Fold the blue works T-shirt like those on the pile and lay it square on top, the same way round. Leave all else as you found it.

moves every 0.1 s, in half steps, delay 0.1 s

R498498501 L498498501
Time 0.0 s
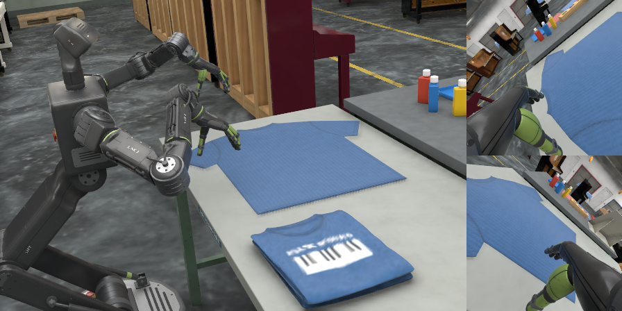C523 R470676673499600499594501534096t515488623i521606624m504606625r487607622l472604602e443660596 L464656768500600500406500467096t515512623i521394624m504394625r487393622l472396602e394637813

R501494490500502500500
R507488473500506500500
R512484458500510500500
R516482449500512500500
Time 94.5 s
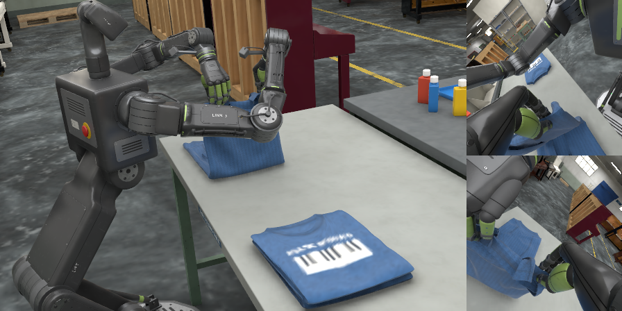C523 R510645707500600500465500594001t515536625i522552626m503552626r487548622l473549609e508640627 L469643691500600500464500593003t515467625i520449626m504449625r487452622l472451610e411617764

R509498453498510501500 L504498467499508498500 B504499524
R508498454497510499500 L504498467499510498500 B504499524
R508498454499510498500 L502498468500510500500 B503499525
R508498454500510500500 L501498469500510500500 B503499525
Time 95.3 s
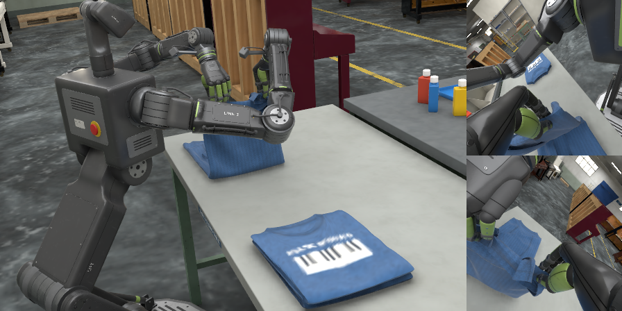C523 R510645707500600500465500594001t515536625i522552626m503552626r487548622l473549609e516642627 L470644691500600501464500593003t515467625i520449626m504449625r487452622l472451610e408616760

R507498456500508500500 L502498471499508498500e519492482 B503499523
R507498456500508500500 L502498471499508498500 B503499522
R505498458499508498500 L500496472500510500500 B503499522
R505496462499508498500e498490453 L503496473500510500500 B503499522
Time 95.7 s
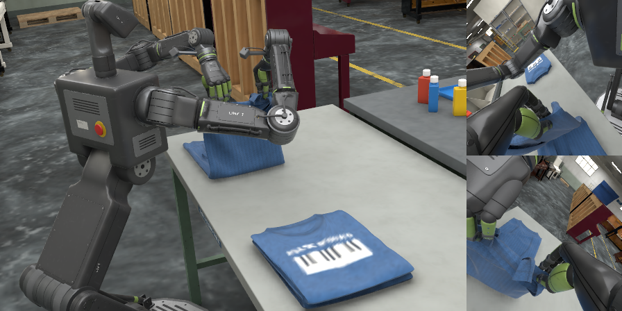C523 R510645707500600499465500594001t515536625i522552626m503552626r487548622l473549609e519642627 L470644691500600500464500593003t515467625i520449626m504449625r487452622l472451610e406615758

R506498464500508500500 L503498473500508500500 B503500521
R506496464500508500500 L502498476500506500500 B504500520
R505498465500508500500 L500498477500508500500 B503499519
R506498466500508500500 L500498477500508500500 B503499518
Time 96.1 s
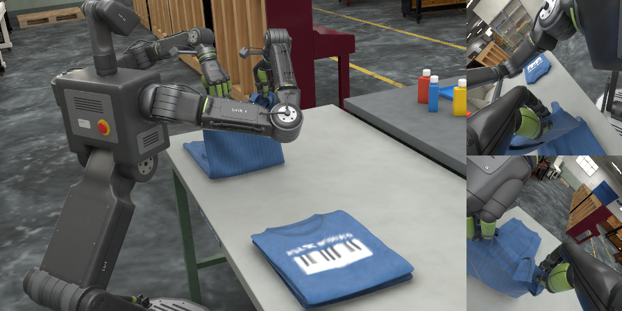C523 R510645707500600499465501594001t515536625i522552626m503552626r487548622l473549609e522641626 L470643691500600500464500593003t515467625i520449626m504449625r487452622l472451610e405615757

R505498465500508500500 L501498474500506500500 B503500517
R504496467500506500500 L501498478499506498500 B503500517
R503496473500506500500 L500498481499506498500 B502499516
R504498475500506500500 L500498481500506500500 B502499515
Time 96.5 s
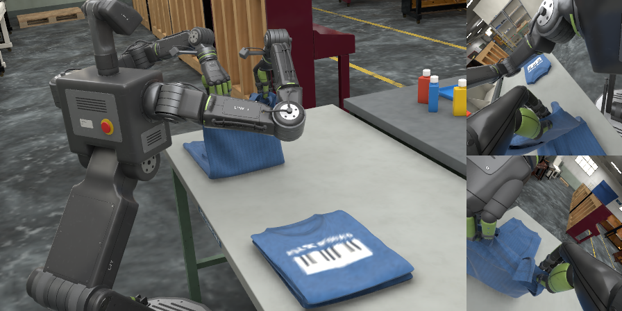C523 R510645707500600500465500594001t515536625i522552626m503552626r487548622l473549609e524639624 L470644691500600500464500593003t515467625i520449626m504449625r487452622l472451610e404615755

R504498472498506501500 L500498481502506499500 B502500514
R504496475 L499498482502506499500 B502500513
R501496478499504498500 L498496485500504500500 B502499512
R500498481500504500500 L499496487500504500500 B502499510
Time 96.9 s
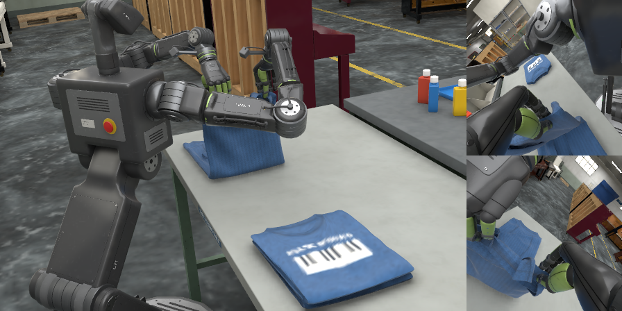C523 R510645707500600499465501594001t515536625i522552626m503552626r487548622l473549609e525636623 L470644691500600500464500593003t515467625i520449626m504449625r487452622l472451610e403615754

R501498483500504500500 L501498486500504500500 B501500509
R501498483500504500500 L500498488500504500500 B501500508
R499496487 L497498490 B501500508
R500496488500502500500 L498498492500502500500 B501500507
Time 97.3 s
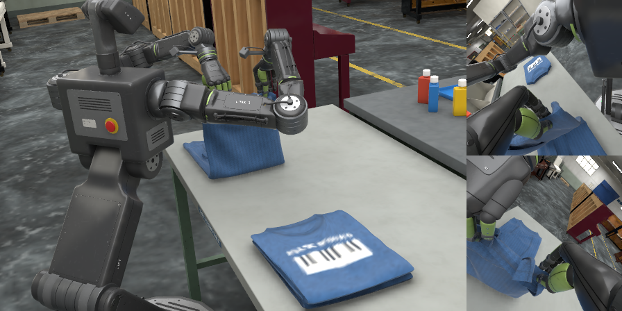C523 R510645707500600499465501594001t515536625i522552626m503552626r487548622l473549609e525632620 L470643691500600500464500593003t515467625i520449626m504449625r487452622l472451610e403615753

R499498491500502500500 L499498494 B501500505
R499498494 L499498494500502500500 B501500503
R498496497 B500500502
R498496497502502499500 L496498498
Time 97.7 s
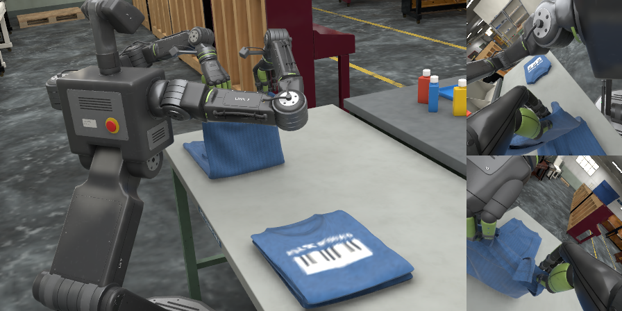C523 R510645707500600499465501594001t515536625i522552626m503552626r487548622l473549609e525629619 L470643691500600500464500593003t515467625i520449626m504449625r487452622l472451610e403615753

hold
hold
hold
hold
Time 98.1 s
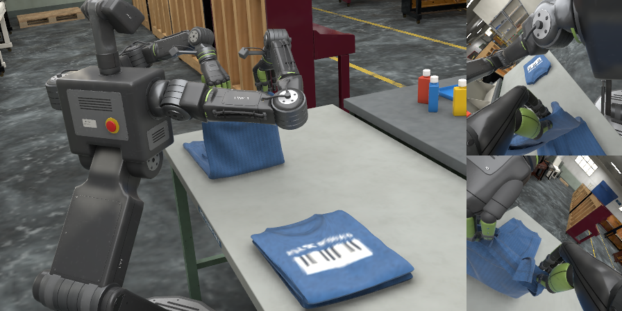C523 R510645706500600500465500594001t515536625i522552626m503552626r487548622l473549609e525628617 L470643691500600500464500593003t515467625i520449626m504449625r487452622l472451610e402615753

hold
hold
hold
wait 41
R490498515 L490500515e490488506
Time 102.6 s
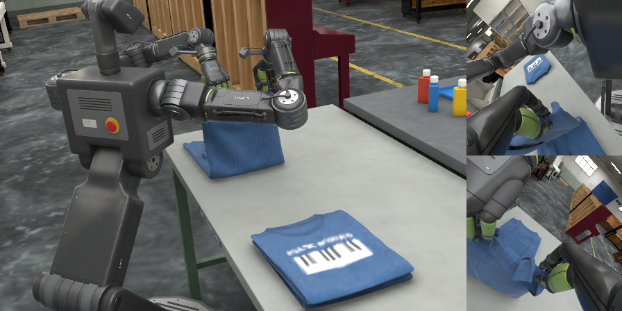C523 R510645707500600500466500594001t515536625i522552626m503552626r487548622l473549609e525628618 L470643691500600500464500593003t515467625i520449626m504449625r487452622l472451610e402615753

R484500532 L483502531e475482517
R480504542 L480504542e470482520
R480506544 L480506544e470488520
R478510545 L478510545e474510520
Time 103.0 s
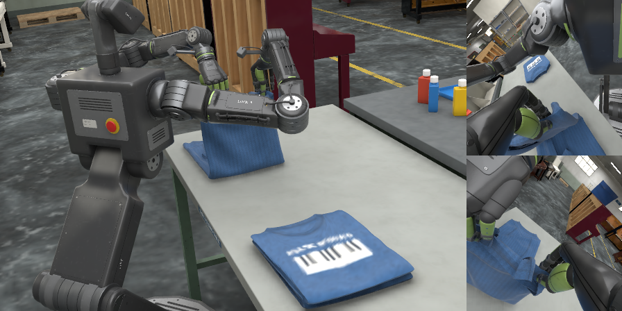C523 R508646712500600500465500594001t515536625i522552626m503552626r487548622l473549609e527635627 L467644697500600500464500593003t515467625i520449626m504449625r487452622l472451610e397612756

R477510548 L477512548e474518520
R477514551 L477516551
R476518554 L475520552
R474522555 L474522555
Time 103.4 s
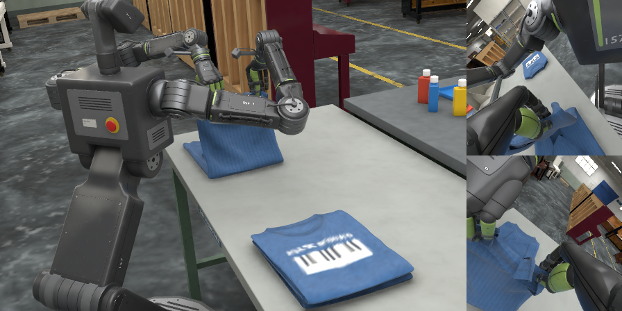C523 R504649723500600500466500594001t515536625i522552626m503552626r487548622l473549609e527641641 L463648708500600500464500593003t515467625i520449626m504449625r487452622l472451610e390615761

R474524555 L474526557
R475528556 L474528557
R474532557 L473532556
R474534557 L474534555e466518513
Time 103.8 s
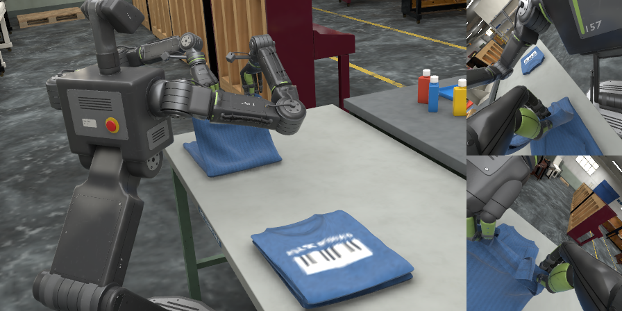C523 R498655736500600499465500594001t515536625i522552626m503552626r487548622l473549609e525646653 L458654720500600500464500593003t515467625i520449626m504449625r487452622l472451610e382621765

R475536556 L475538556
R476540554 L475540556
R475542552 L475544552
R477544551 L476544549
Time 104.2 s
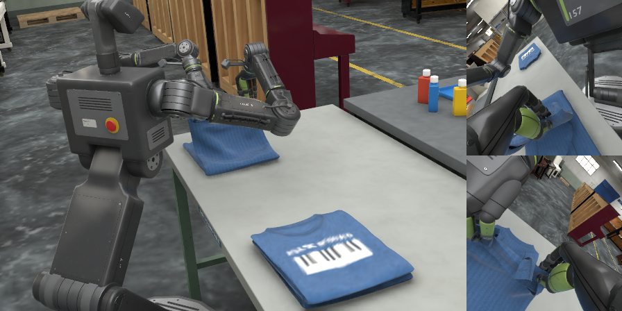C523 R493664749500600500465500594001t515536625i522552626m503552626r487548622l473549609e521651664 L453662733500600500464500593003t515467625i520449626m504449625r487452622l472451610e375626768

R477544548 L477546548
R480546544 L478548545
R482548541 L479548540e480518502
R482548536 L480548537
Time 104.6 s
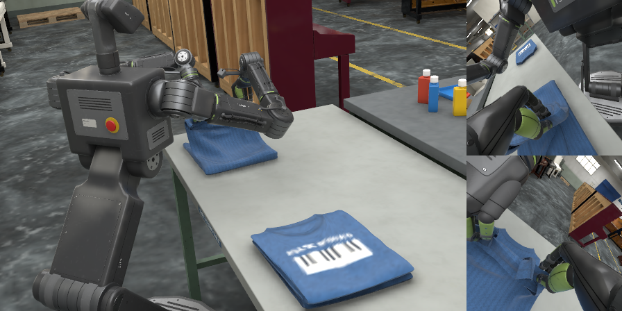C523 R489674760500600500465500594001t515536625i522552626m503552626r487548622l473549609e517655671 L448673744500600499464500593003t515467625i520449626m504449625r487452622l472451610e369632769

R483548533 L483548533
R485548530 L484548528
R487546526 L485546525
R488544519 L488546519
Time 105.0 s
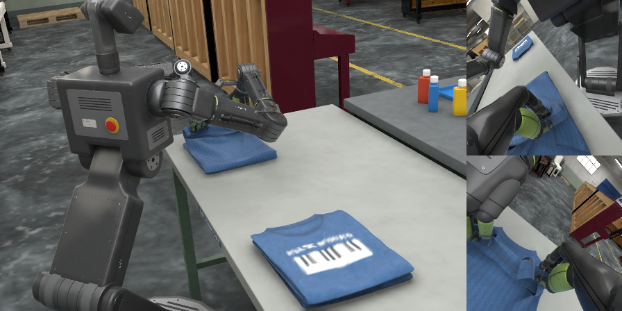C523 R485686768500600500465500594001t515536625i522552626m503552626r487548622l473549609e512660676 L445684752500600499464500593003t515467625i520449626m504449625r487452622l472451610e366637769

R492542514 L490544515
R493540511 L492540510
R494536506 L494534506
R497520502 L497520502
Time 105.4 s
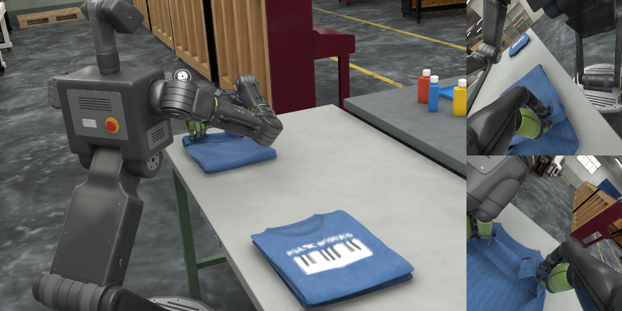C523 R484696771500600500465500594001t515536625i522552626m503552626r487548622l473549609e509664678 L443694756500600499464501593003t515467625i520449626m504449625r487452622l472451610e365642768

hold
R499498498
L499498498
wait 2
R497498499 L497498499
hold
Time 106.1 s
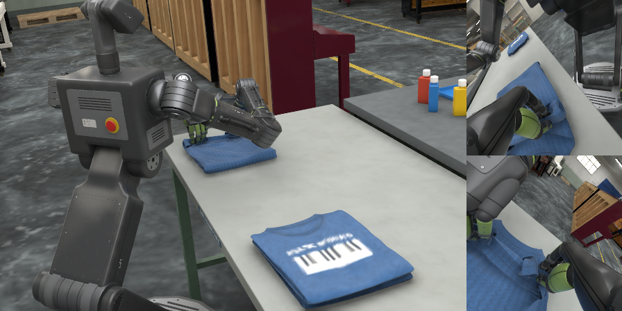C523 R483699772500600500465500594001t515536625i522552626m503552626r487548622l473549609e508665678 L443697756500600500464500593003t515467625i520449626m504449625r487452622l472451610e365644768

L497500499
hold
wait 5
R501478497 L499476498e500480504
R501456495 L501454495e501472506
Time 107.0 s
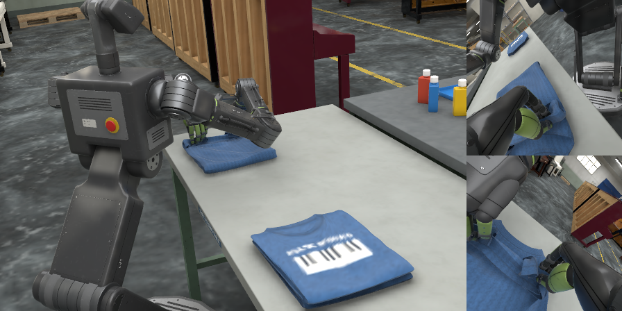C523 R483699772500600500465500594001t515536625i522552626m503552626r487548622l473549609e508665678 L443697756500600500464500593003t515467625i520449626m504449625r487452622l472451610e364644768

R503440489 L504442491
R503436485 L504438484
R506432478 L508432479
R509430472 L510430473
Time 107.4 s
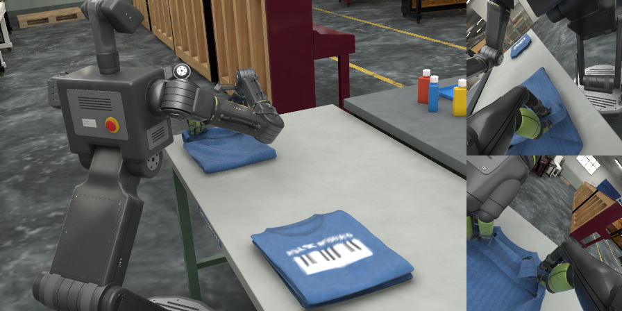C523 R484687770500600500465500594001t515536625i522552626m503552626r487548622l473549609e510661678 L444686754500600500464500593003t515467625i520449626m504449625r487452622l472451610e365638769

R512428465 L512428465e515464503
R513428460 L515426459e519462500
R516428453 L517428455e522462498
R518430448 L519432449
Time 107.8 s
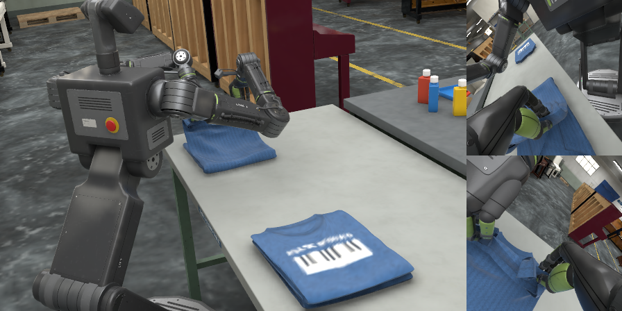C523 R487672763500600500465500594001t515536625i522552626m503552626r487548622l473549609e515655675 L447671747500600500464500593003t515467625i520449626m504449625r487452622l472451610e368630769

R519436442 L521436441
R520438439 L522438438
R522444436 L523446437
R522450436 L522452436
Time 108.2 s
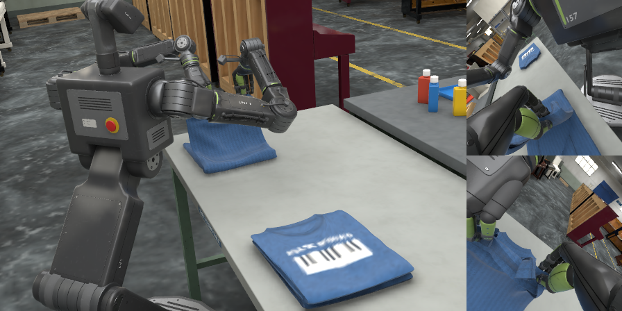C523 R492658751500600500466500594001t515536625i522552626m503552626r487548622l473549609e521649668 L452657735500600500464500593003t515467625i520449626m504449625r487452622l472451610e374623768

R522460436 L522458436e537468485
R521466437 L522464436
R520472439 L519474438
R519480442 L519480442
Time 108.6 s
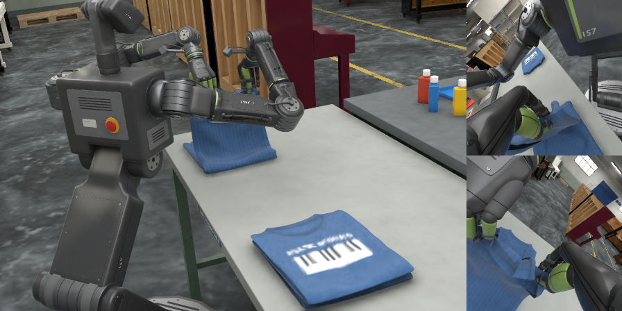C523 R498649737500600501466500594001t515536625i522552626m503552626r487548622l473549609e525645657 L457648721500600500464500593003t515467625i520449626m504449625r487452622l472451610e382616765

R517486446 L518486448
R513490455 L515490454499500498500
R505494474 L507494473
hold
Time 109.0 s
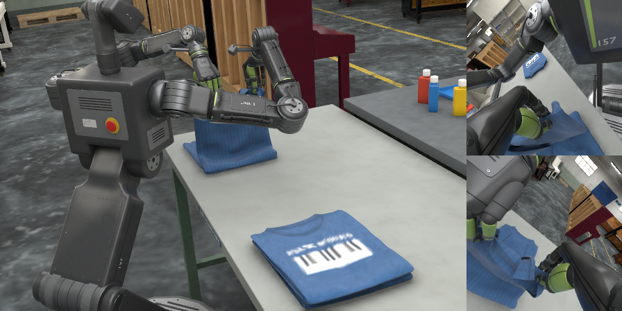C523 R502646725500600500466500594001t515536625i522552626m503552626r487548622l473549609e527642645 L462645709500600500464500593003t515467625i520449626m504449625r487452622l472451610e389614761

hold
hold
R499498498
hold
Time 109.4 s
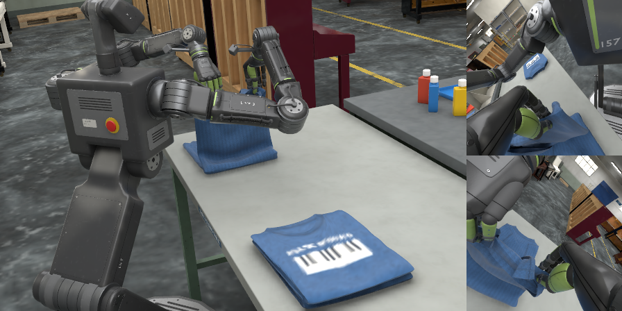C523 R502646724500600500466500594001t515536625i522552626m503552626r487548622l473549609e527642644 L462645708500600500464500593003t515467625i520449626m504449625r487452622l472451610e390614761

hold
L496498498
hold
hold
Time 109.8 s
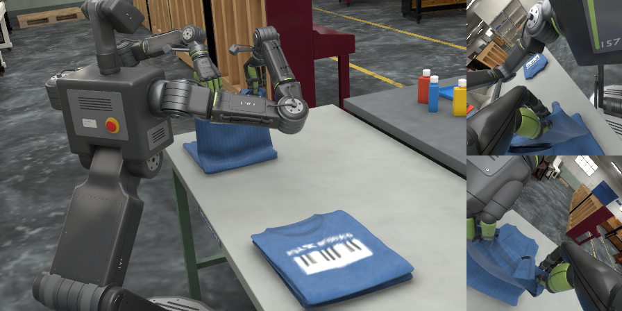C523 R503646724500600500466500594001t515536625i522552626m503552626r487548622l473549609e527642644 L462645708500600500464500593003t515467625i520449626m504449625r487452622l472451610e390614761

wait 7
R498494497 L498494497
R503474489 L502474487
R507452477 L509452476e519460482
R511448463 L514450464e522444475
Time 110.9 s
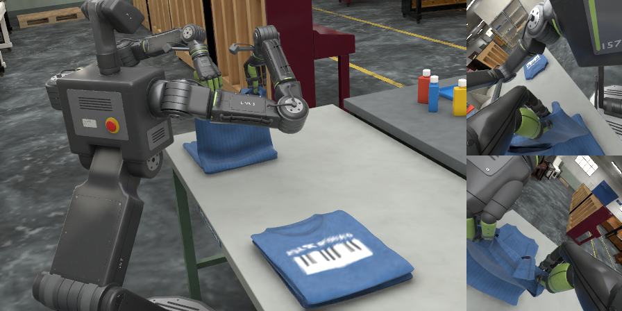C523 R503644723500600500466500594001t515536625i522552626m503552626r487548622l473549609e527641644 L463642707500600499464501593003t515467625i520449626m504449625r487452622l472451610e391613760

R515458454 L513458455e518434471
R515474447 L514472445e520440467
R516490444 L518490443e523446463
R516508444 L518510443e523456463
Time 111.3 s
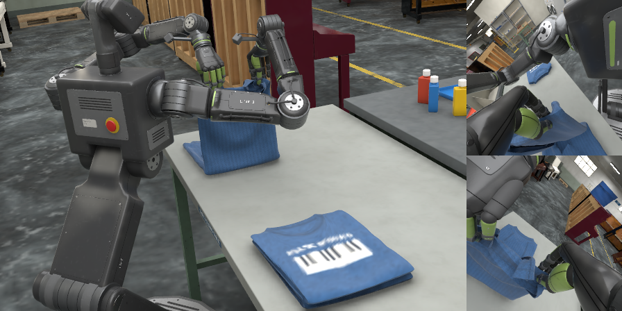C523 R507636714500600500466500594001t515536625i522552626m503552626r487548622l473549609e528636637 L466634698500600500464500593003t515467625i520449626m504449625r487452622l472451610e395599754

R516524449e479450385 L514524450e524478470
R512532461 L512532461e523498480
R507530473e457376395 L506532471
R502518487e467412440 L500522484
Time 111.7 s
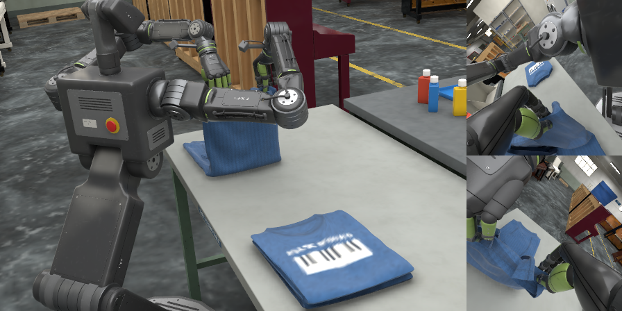C523 R511640702500600500466500594001t515536625i522552626m503552626r487548622l473549609e524624614 L471639686499600500464500593003t515467625i520449626m504449625r487452622l472451610e400593748

hold
hold
hold
hold
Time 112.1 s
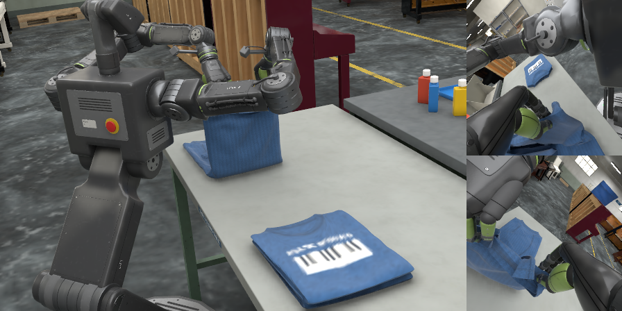C523 R511643701500600500465500594001t515536625i522552626m503552626r487548622l473549609e520613607 L471642685500600500464500593003t515467625i520449626m504449625r487452622l472451610e401595747

hold
R496496500
R494496501
hold
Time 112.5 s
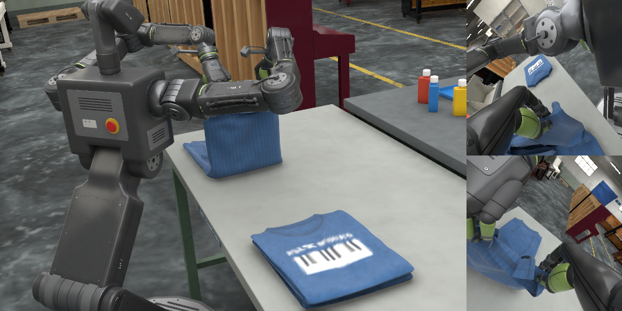C523 R511643701500600500466500594001t515536625i522552626m503552626r487548622l473549609e520613607 L471642685500600500464500593003t515467625i520449626m504449625r487452622l472451610e401595747

hold
R497496499
hold
hold
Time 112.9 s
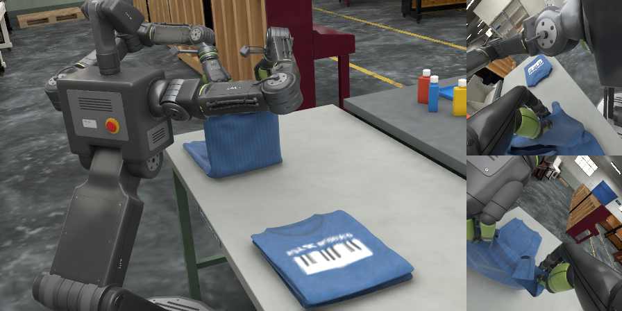C523 R511643701500600500465500594001t515536625i522552626m503552626r487548622l473549609e520613607 L471642685500600500464500593003t515467625i520449626m504449625r487452622l472451610e401595747

hold
hold
hold
hold
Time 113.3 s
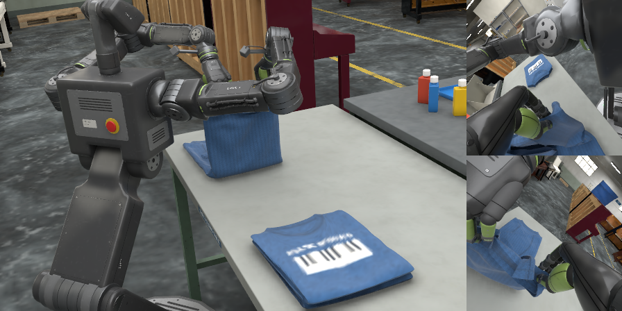C523 R511643701500600500466500594001t515536625i522552626m503552626r487548622l473549609e520613607 L471642685500600500464500593003t515467625i520449626m504449625r487452622l472451610e401595747

hold
R490500518 L491500517
R485504534e538608573 L485504534
R484510544e530608582 L483510545
R480510549e518574582 L479514547
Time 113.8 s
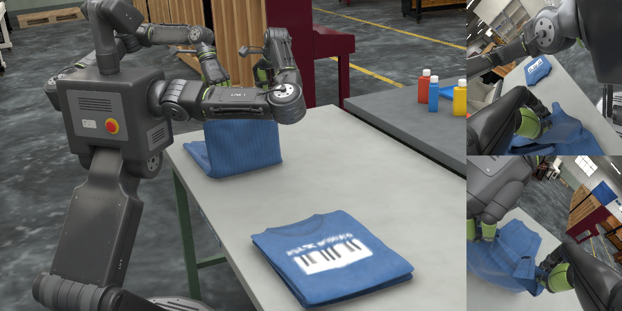C523 R510644704500600500466500594001t515536625i522552626m503552626r487548622l473549609e524626615 L470642688500600500464500593003t515467625i520449626m504449625r487452622l472451610e399596750

R477516551 L477518548
R477518551 L476518549
R477524551 L475524552
R476526554 L476528554
